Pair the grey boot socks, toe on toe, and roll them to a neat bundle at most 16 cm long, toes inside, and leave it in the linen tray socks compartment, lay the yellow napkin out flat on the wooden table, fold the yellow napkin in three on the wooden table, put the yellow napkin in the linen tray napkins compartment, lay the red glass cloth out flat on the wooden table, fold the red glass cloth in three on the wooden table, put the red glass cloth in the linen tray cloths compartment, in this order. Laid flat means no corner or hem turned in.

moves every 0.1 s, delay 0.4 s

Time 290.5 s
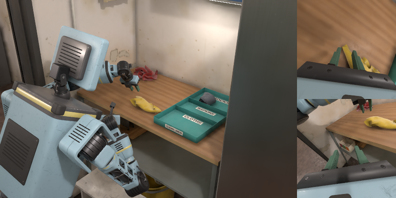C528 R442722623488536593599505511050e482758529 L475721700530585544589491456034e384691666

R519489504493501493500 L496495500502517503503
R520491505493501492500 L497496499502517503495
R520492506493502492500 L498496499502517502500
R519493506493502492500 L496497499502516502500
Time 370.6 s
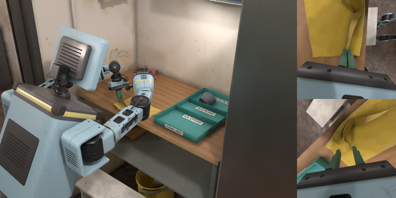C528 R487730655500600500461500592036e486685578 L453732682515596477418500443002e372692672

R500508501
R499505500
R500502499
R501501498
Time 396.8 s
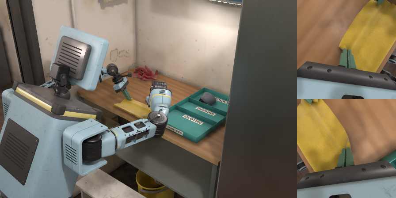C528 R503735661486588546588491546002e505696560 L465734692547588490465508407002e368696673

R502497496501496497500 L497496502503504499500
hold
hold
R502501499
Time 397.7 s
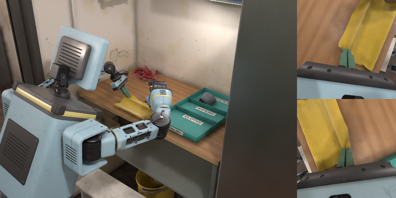C528 R502731659485586549579480559002e508696556 L464729692551586490451520415002e364695674

R498504497499495495500 L499506498504504502500e500496500
R497502496499494493500 L497504496506506501500
R496500495500494492500 L495501495508506501500
R495498494500495493500 L494499494507505501500
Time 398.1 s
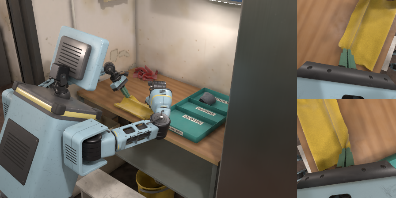C528 R501731659485586549577479561002e507696556 L464730691550586491449521417002e364695674

R495497492500496494500 L493497494506505500500
R495498492501496494500 L493497494506504500500
R495499493501497494500 L493498494506503500500
R495500493501499494500 L493500494506501500500
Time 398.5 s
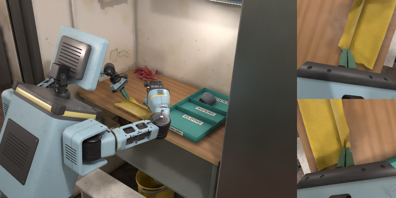C528 R499732658489587548569472567002e508695555 L463731689548587495442528424002e363694674

R495500492501500495500 L493501494506499499500
R495501492501501495500 L493502494505498499500
R495502493500502495500 L493502494505498500500
R496503493500502495500 L493503495504499501500
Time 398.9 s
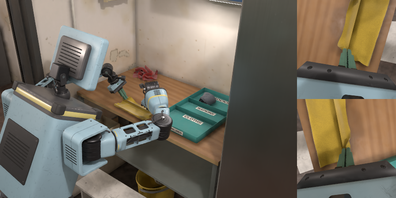C528 R497731655495587549562465570002e510694553 L460730686549587500438535430002e359694675

R496504494500501496500 L494503496504499500500
R497504496500501497500 L495504497503499500500
R499503497 L497504499502499501500
R500502498 L498502500501499501500
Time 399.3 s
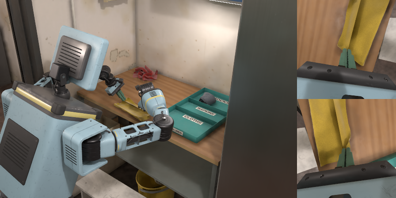C528 R494731652501586550561459568002e511694550 L458731683550586507440541431002e354694675

hold
hold
hold
R501500499499500499514 L499500502500499501514
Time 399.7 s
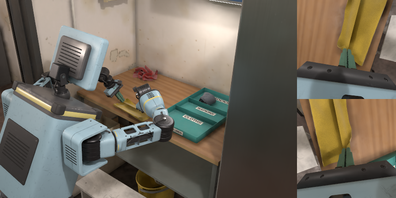C528 R493732650505586551560457567002e512694549 L456732682550586511440543432002e352694676

R502500500499500500509 L500500503500499501509
R502500501 L501499502
R501499502499501501506 L502499501499500501504
R501499502 L502499501
R501499502499500501506 L502499501499500501505
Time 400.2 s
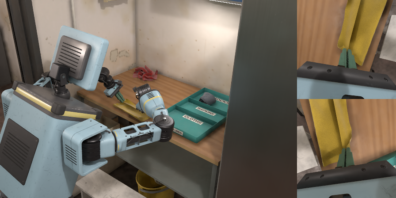C528 R493732650505586551560457568004e512694549 L456732682549586511440543432011e352694676

R501499501 L501499502
R501498501499500500500 L501499501
R501497501498500501500 L501497501498500502500
R501495500496500502505 L500495501497500503504
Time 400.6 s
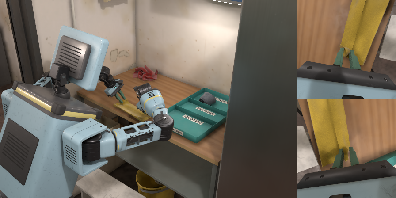C528 R494732651505587550561458568019e512693550 L457732683548587510440542432019e354693676

R502493500494500504500 L500493502496500505500
R502490500493500505504 L500490502495500507505
R503488500492501505500 L500488503494499508500
R503487500491501506503 L499487502493499509503
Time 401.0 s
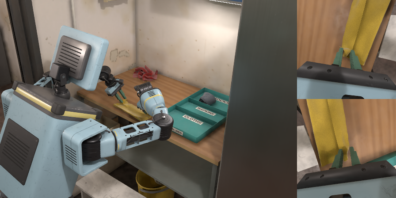C528 R494731651504588548561460569022e511693551 L457731683547588509439539431023e355693675

R502487500491500506500 L499487502493500508500
R502489499492500505500 L500489502494500507500
R502491499494501504500 L500491501495500506500
R501494500495501503500 L500494501497500504500
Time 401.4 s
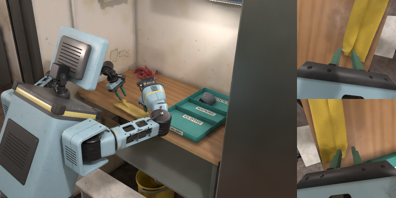C528 R495727651498592538564472572031e509689555 L457727684538592502437528428032e361689675

L500497501499499502500
R500499500499500500505 L500499500499499501505
hold
R500500500500500500497 L500500500500500500497
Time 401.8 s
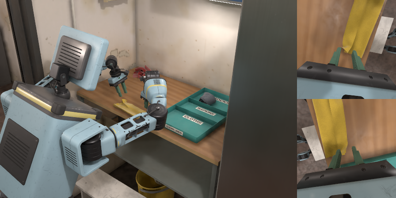C528 R496723651491596528565484574034e505686560 L457722685529596494435515426035e368685673

hold
hold
hold
R500500500500500500503 L501501501500497501500
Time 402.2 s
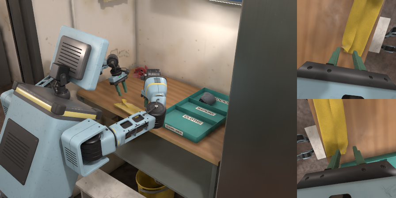C528 R496721651489596525566488574039e503685562 L457721685526596492435511425040e369685672

R500501499499500499509 L501501501500494501500
R499502498498500499500 L501502501499490502503
R497503498497500499508 L501503502499486503497
R497504498496500499500 L501503502499484504500
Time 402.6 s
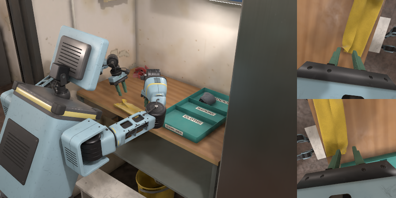C528 R496721651489596525566488574036e503685562 L457721685526596492435512425036e369685672

R497504498496500499508 L501503502499483504500
R497503498496500499500 L502503502499482504500
R497503498496500499508 L502503502499482504497
R497504498496500499500 L501504503499482504507
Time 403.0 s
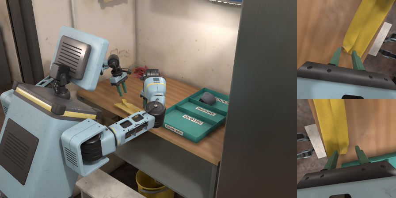C528 R495723650491597521566490575053e503685563 L457722686524597495449508414033e370684672

R497504497496500499508 L501504502498482504500
R497504497496500499500 L501504502498482504500
R497504498496500499508 L502503502499482503500
R497504498496500499500 L502503502499482504500
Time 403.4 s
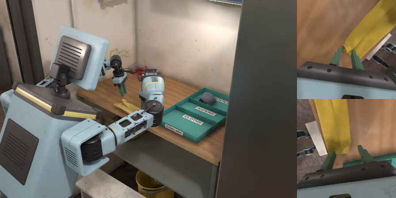C528 R494724649492598516566493575069e501684565 L458723687519598499470504405030e374683670

R497503498496500499508 L501503502499482504497
R497504498496501499500 L501504502499482504507
R497504498496501498507 L501504503499482504507
R497504498496500498500 L502503502499482504500
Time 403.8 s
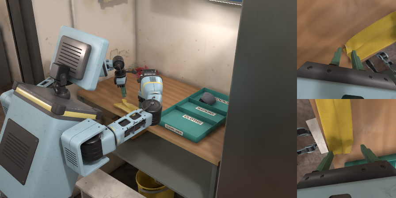C528 R493726648494599510566497575085e499684567 L459725687513599501497501400030e377683669

R497504498496500499507 L502503502499482504500
R497503497496500499500 L501503502499484503500
R497503497497500499503 L501503502499486503500
R498502499498500499500 L501503501499489503500
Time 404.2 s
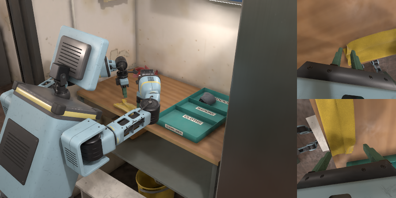C528 R491727647496600503566500575100e497684569 L459727689506600501528500404025e382683667

R499502499498500500500 L501502501499492502500
R499502499 L500502501500496501503
R499504500 L500503500
R500506500 L500505500500500500495
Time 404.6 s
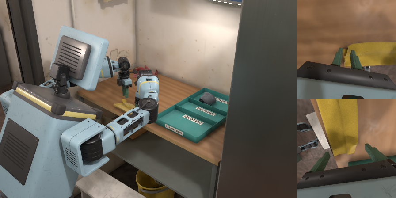C528 R490729646498600498566503575110e495684571 L460728689501600500550500413025e387683664

R500507499 L500507500
R500508499 L500508500
R500508500 L500508500
R500508500 L500508500
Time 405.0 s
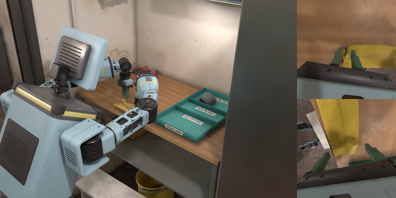C528 R490730646497600497566504575110e495684571 L460729690499600500554500416028e388683663

R500509500 L500508500
R500508499 L500507500
R500507499 L500506500
R499506500 L500505500
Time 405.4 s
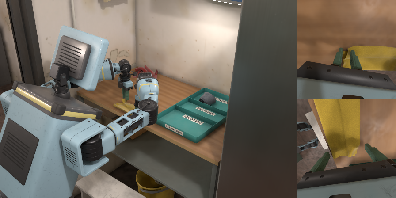C528 R490734646497600497566504575110e495686571 L460733690499600500554500416023e388685663

R499504500 L500504500
hold
R500501500
hold
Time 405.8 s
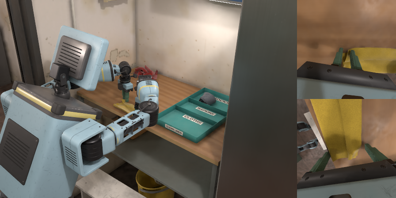C528 R490737646497600497566504575110e496688570 L460736690499600500554500416023e388686664

hold
L500500500500500500497
R499500499 L500500500500500500492
R498500498
R497500497 L501500500500500500493
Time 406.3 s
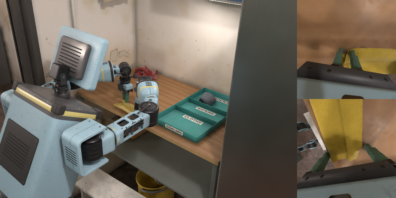C528 R489738646497600497566504575110e496689570 L460736690499600500554500416023e388687664

R497500496 L501500499
R498499496 L501500499500500500495
R498497497 L500500499
R498496498 L500500499
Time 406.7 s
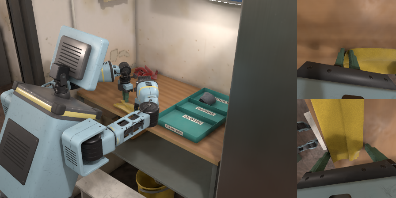C528 R489738645497600497566504575110e496689570 L460736690499600500554500416015e388687664

R498495499 L500500499
R499495499
R499495499
R499496498
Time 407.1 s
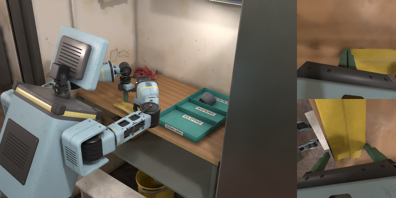C528 R488737644497600497566504575110e497689569 L460736689499600500554500416002e388687664

R498496498
R498496498
R498496498
R498497498
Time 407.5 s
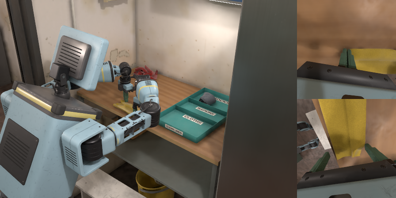C528 R487735643497600497566504575110e498688568 L460736689499600500554500416002e388687664

R499498498
R499498499
hold
hold
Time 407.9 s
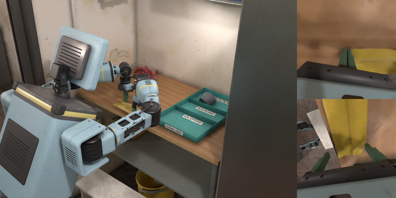C528 R486734642497600497566504575110e498687568 L460736689499600500554500416002e388687664

hold
R500500499499500500500
R499499499
R499498499499500501500
R498498498498500502500
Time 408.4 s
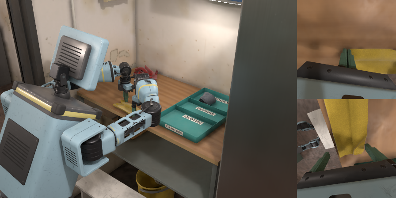C528 R486733642497600497566504575110e498686568 L460736689499600500554500416002e388687664

R498498498497500502500
R498497498497500502500
R497497497498500503500
R497498497498500502500
